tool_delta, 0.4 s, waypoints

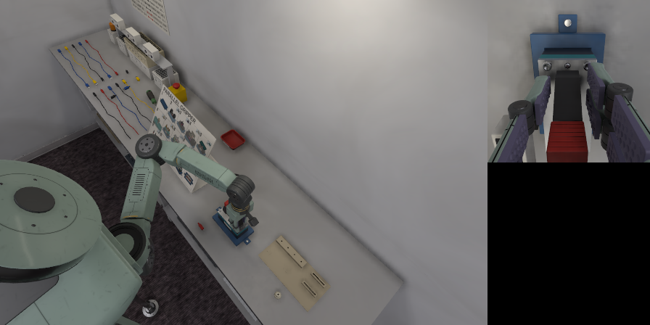R 14 994 447, 0 100 0, -76 0 -65, 34. Base. Camera 1094, 2 81 59, 100 -3 0

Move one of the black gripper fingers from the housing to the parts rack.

R500500500500500500466 B500500500
